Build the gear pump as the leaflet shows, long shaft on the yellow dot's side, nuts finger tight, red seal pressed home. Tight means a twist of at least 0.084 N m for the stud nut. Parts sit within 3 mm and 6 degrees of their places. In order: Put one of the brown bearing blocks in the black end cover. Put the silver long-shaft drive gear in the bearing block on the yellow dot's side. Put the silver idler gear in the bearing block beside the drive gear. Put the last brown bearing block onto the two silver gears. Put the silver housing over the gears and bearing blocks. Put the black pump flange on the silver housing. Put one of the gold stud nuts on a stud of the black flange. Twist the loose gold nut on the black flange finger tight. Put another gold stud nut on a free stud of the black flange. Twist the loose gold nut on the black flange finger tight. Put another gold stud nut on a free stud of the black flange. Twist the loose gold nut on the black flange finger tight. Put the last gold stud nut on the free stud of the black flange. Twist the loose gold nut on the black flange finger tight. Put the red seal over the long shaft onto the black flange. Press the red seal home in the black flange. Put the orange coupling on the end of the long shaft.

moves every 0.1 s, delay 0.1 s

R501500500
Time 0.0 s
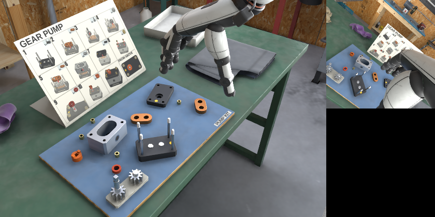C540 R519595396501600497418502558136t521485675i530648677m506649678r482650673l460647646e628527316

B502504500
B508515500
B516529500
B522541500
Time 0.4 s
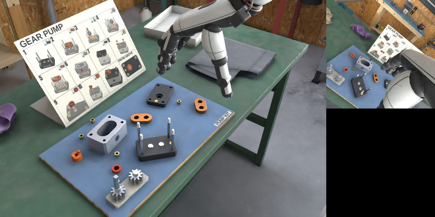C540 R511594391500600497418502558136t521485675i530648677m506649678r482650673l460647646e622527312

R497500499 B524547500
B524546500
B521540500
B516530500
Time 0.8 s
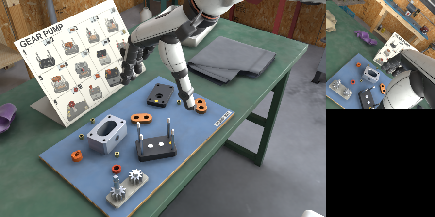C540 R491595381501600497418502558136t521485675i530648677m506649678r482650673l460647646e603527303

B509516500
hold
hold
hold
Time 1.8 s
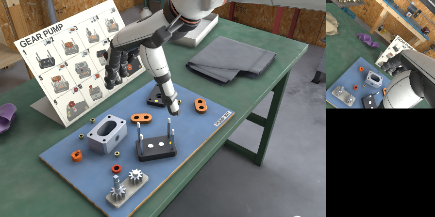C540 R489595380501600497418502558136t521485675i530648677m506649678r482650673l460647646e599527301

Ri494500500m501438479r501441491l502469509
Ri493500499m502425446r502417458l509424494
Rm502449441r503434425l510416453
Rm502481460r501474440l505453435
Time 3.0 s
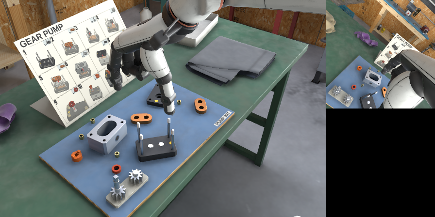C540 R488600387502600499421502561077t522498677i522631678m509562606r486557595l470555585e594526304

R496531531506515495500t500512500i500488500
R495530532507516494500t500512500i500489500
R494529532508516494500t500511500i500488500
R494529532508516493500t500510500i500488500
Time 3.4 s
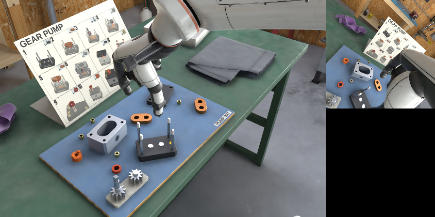C540 R487615402512599505439503579051t522516677i522613678m509562606r486557595l470555585e583525313

R493531533507516493500t500510500i500489500
R492531534507516493500t500510500i500495500
R493530533506516492500t500499500r500500499
R493530533506516492500t500506499i500490498m500500498r500500497l500501498
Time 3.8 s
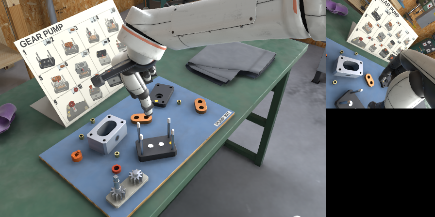C540 R485627415523597508457503590035t522526677i522604678m509562606r486557595l470555585e565529326

R493530533505516492500t500502500i500499500m499500500r500500499l500501500
R494531533505516492500t500505500l500500501
R494530533504516491500t500506500i500497500m500500499l501500500
R494529532503514492500t501513498i501486497m501500495r500500496l501500496
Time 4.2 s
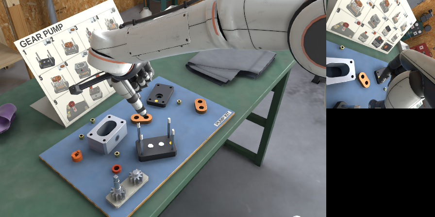C540 R482640429536593505481502598031t522529676i522602678m508562605r486557593l470556585e545541340

R495528531503512493500t499500500i499502500m500500501r500500501l501500500
R497526526503508495500r500500502l500500502
R499523518502504497500t499494501
R501515509
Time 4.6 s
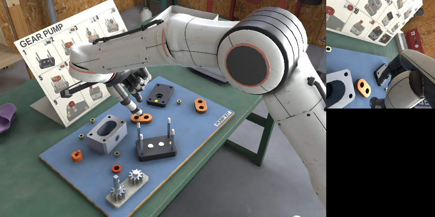C540 R481653441546589500498501600029t521531676i521602678m509562606r486557594l470556585e533555350

R501506503t500499500
hold
hold
hold
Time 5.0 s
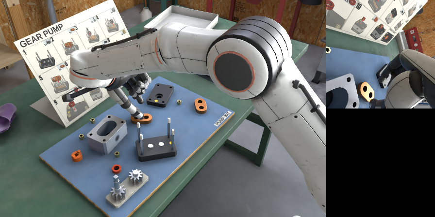C540 R481655442546589501497500600030t521531676i521603678m509562606r486557594l470556585e532555351

hold
hold
R501498499
hold
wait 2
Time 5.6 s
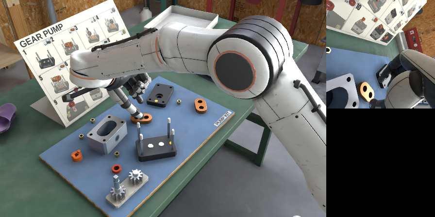C540 R481655442546589501497500600030t521530676i521603678m509562606r486557594l470556585e532555351

R502506499
R502513497
R502518497499501500500
R502517498
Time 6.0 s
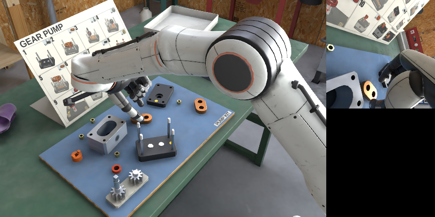C540 R481660441546589500498501600030t521530676i521603678m509562606r486557594l470556585e531557351

R502513499
R501509499
R501504500
hold
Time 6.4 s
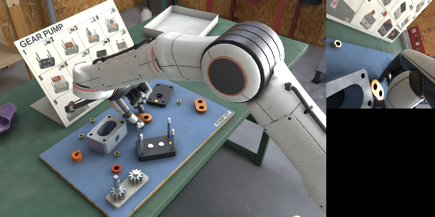C540 R481664441546589500498501600031t520530676i521602678m509562606r486557594l470556585e530558352

hold
Rt501502500i500497500
Rt501505500i500495500
hold
Ri500494500
Rt501505500i500494500
R502502499i500493499
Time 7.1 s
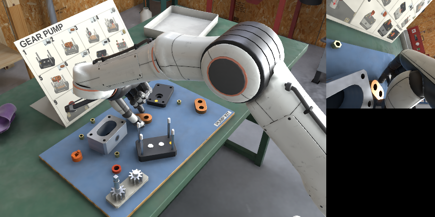C540 R481664441546589500498501600025t520534677i521599679m509561606r486557594l470556585e530558352

Rt501505500i500492499
Rt501505500i500493500
Rt501505500i500495500
Rt502506500i501493500
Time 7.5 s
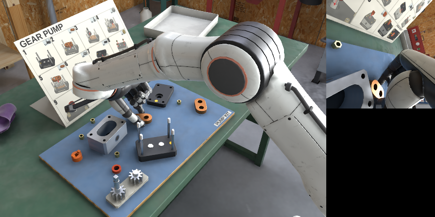C540 R481664441546589500498501600021t520536677i521594679m509561606r486557594l470556585e530558352

R502502499t502501500i501492500
Ri501491499
Rt502508499i501492498m500500499
Rt502517496i502485495m500500496r500501496l500500497
Rt503524494i504479493m500499495r500500496l501500496
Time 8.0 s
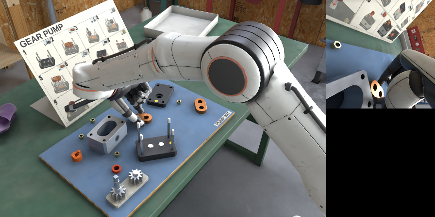C540 R481664441546589500498501600019t520536677i521591679m509562604r486557593l470556584e530558352

Rt503526493i504477492m500500495r500500496l501501496
R502501499m500500495r500500496l501501496
R502495499t503524494m500500496r500500496
R502487498m500500496r500501496l500501497
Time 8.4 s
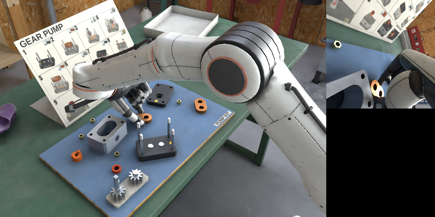C540 R481663441546589500498501600017t520537677i522591678m509562598r486557587l470557579e530558352

R501474498i503477493m500500496r500501496l500501497
R501464496m500500496r499501496l500501497
R504458488500499501500m500500496r499501496l500501497
R509459477500497500500m500501496l500501497
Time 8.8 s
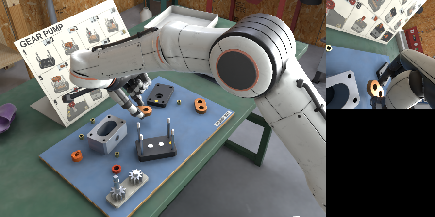C540 R482648437545589501497501600018t521537677i521591678m509562592r486559582l469559574e535551348

R513463467500495500500r500502498
R515469461500494499500m500502498r500502498
R516473457500494499500
R517477456499494499500
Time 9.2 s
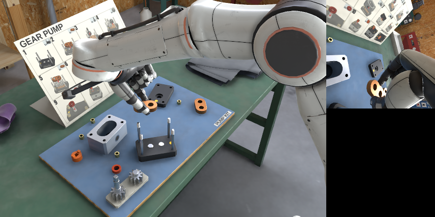C540 R488635421545589506487499599019t521537677i521591678m509564589r486560580l469559573e547538335

R517489458499494499500
R514505464498495499500
R508524479498496499500
R503537493
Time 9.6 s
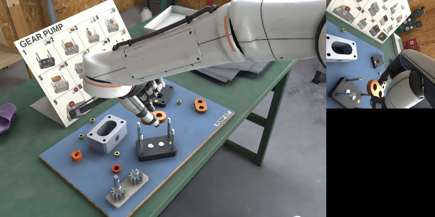C540 R493638409544589509480500598019t521537677i521591678m509564589r486560580l469559573e556532327

R502540499
R502534499
R502524499
R501517499
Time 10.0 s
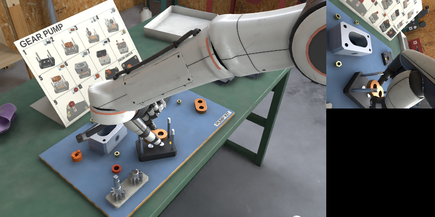C540 R493653408545589508480501598019t521537677i521591678m509564589r486560580l469559573e549535330

R501508499t501524493r500501499
hold
hold
R501499500
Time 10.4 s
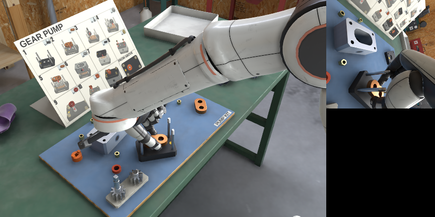C540 R493656408545589508480501598018t521538677i521591678m509564589r486561579l469559572e549536331

hold
hold
hold
R501499500
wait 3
R502500499500498500500
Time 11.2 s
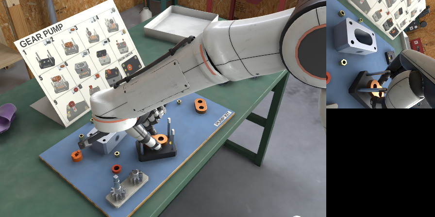C540 R493656408545589508480501598018t521538677i521591678m509564589r486561579l469559572e548536331

R502502498500497500500
R502503498
R501503499
R501503499
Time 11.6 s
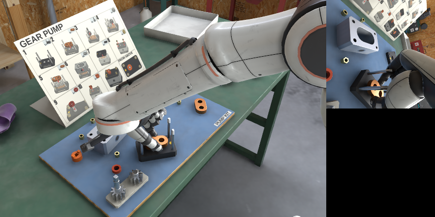C540 R494657408545589509478501597018t521538677i521591678m509564589r486561579l469559572e549536331

R501502500
R502501500
hold
hold
R501499500
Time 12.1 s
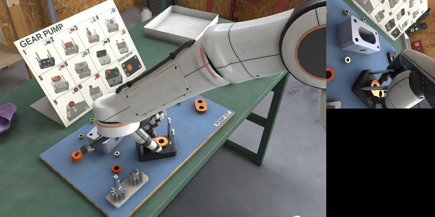C540 R494658408545589509478501597019t520537677i522591679m509564589r486561579l469559572e548536331

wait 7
Rt501517496i503483495
R502500500t500505499i501495499
R502501500t500499500i500501500
Rt500499500
Rt500499500i500502500
Rt500498500i500502500
Rt501495500i500508500m500500503r500499502l500499502
Rt501492500i500511500m500497506r500498506l501497504
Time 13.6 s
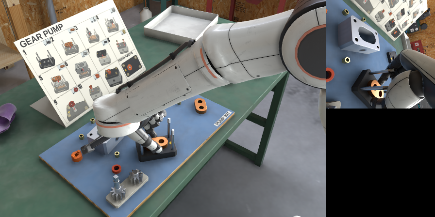C540 R494658408545589510478501597027t520532677i521596678m509564591r486560581l469558574e548536331

Rt501496500i500511500m500498511r500498505l501497507
Rt501501500i500505500m500500509r500498509l501499504
Ri500499500m500500508l500500503
Ri500497500r500499506l500500502
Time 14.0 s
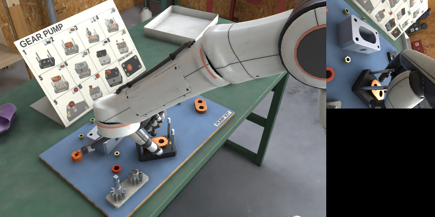C540 R494659408545589509478501597031t521531677i521604678m509562602r486557590l469556579e548536331

R501496500m499500503l500500502
R501487500r500500502l501500502
R501476500l501500502
R501466500m500500501l500500503
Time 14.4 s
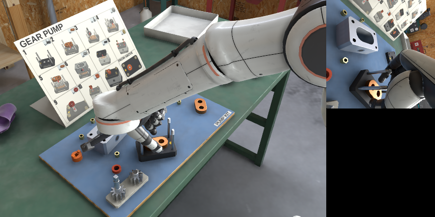C540 R494653408545589510478501597029t521531677i522602678m508562605r486557593l470556582e551535330

R501460498l500500502
R496460490499504502500l500499502
R491466481499508504500r500500501
R489478478499512506500
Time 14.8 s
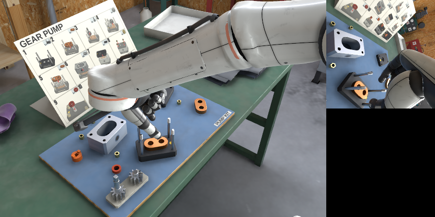C540 R491636403541591506485500599029t521531677i522602678m509562605r486557594l469555585e557531325

R490490479498515507500
R489496480498516507500
R489498479499517508500
R490498478500517508500
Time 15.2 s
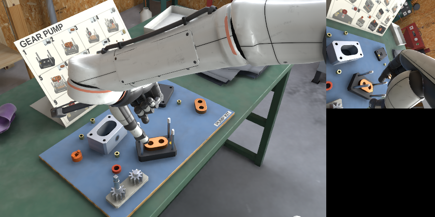C540 R485635393529596497509501600029t521531677i522602678m509562605r486557594l469555585e555532324

R492498479500516508500
R492498478500516508500
R492497478501516508500
R491497477502517508500
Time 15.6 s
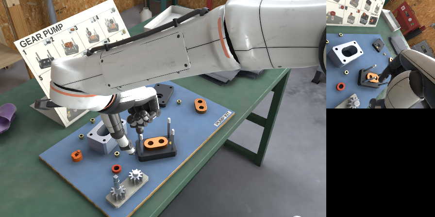C540 R480634383515599493533501594029t521531677i522602678m509562605r486557594l469555585e554532322

R490497478502516507500
R490497478503516507500
R490498477503516507500
R490501476503516507500
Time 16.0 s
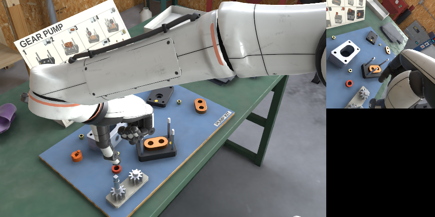C540 R475633374504600496552501585029t521531677i522602678m509562605r486557594l469555585e551533320

R490504477503514506500
R494512484502509504500
R498518491501505502500
R500514498
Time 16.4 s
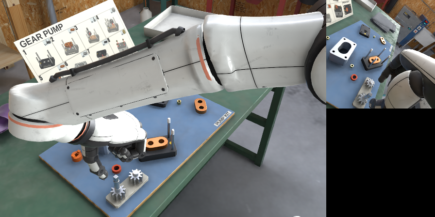C540 R471639367498600500565501576029t521531677i522602678m509562605r486557594l469555585e547534319

hold
hold
hold
R502510500t500504500i500496500
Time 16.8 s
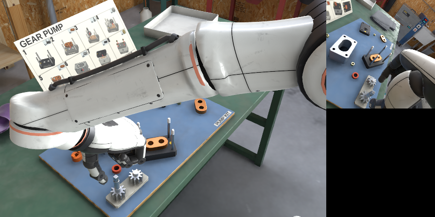C540 R471639367498600500565502576029t521531677i522602678m509562605r486557594l469555585e547535319

R502521500t500506500i500494500
R502527500i500494500
R501527500t500505500i500494500
R501522500t500502499i500497499
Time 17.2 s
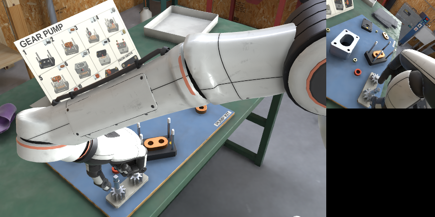C540 R471652367498600499565502576019t522538677i522595678m509562605r486557594l469555585e543537320

R501515500t500509498i500491498m500500498r499500498l501501498
R502507500t500501500i500498500m500500501r499500500l501500500
Rt500506499i500493499m500500499r500500498l501500498
Rt499498501i499502501m500500501r500500501l500500501
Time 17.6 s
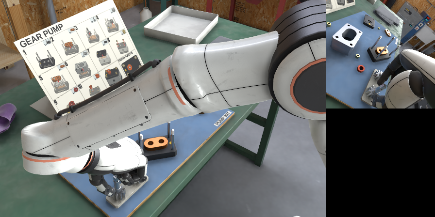C540 R471655367498600500565502576012t522543676i522590678m509561605r486557593l470555584e541538320

hold
Rt500499501i500500501
Rt500505500i500495500
Ri500494500
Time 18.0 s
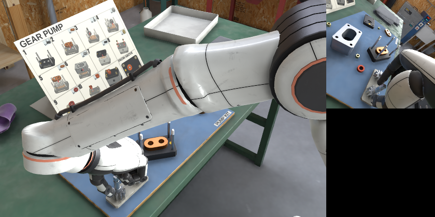C540 R471655367498600499565502576011t521543677i522589679m509561605r486557594l469555585e541538320

Rt500505500i500494500
Rt500504500i501494500
Rt500504500i501493500
Rt500504500i501494500
